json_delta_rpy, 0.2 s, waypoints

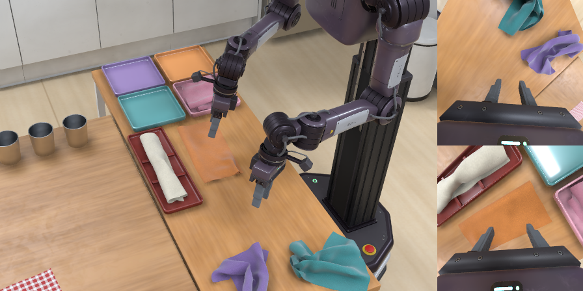R 425 -62 64, 25 1 -97, -47 -87 -13, 71. L 456 298 116, 21 8 -98, 80 56 21, 38. Base. Camera 1067 1300 1339, -33 -67 -67, -91 42 3

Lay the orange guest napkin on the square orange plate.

{"right": {"position": {"x": 7.0, "y": 8.9, "z": -4.2}, "rotation": {"roll": -1.6, "pitch": 2.7, "yaw": 7.5}, "grip": 0.67}, "left": {"position": {"x": 9.0, "y": 32.4, "z": -3.7}, "rotation": {"roll": -1.3, "pitch": 2.1, "yaw": 5.2}}, "base": {"forward": -0.1, "left": 0.0, "turn_left": 0.0}}
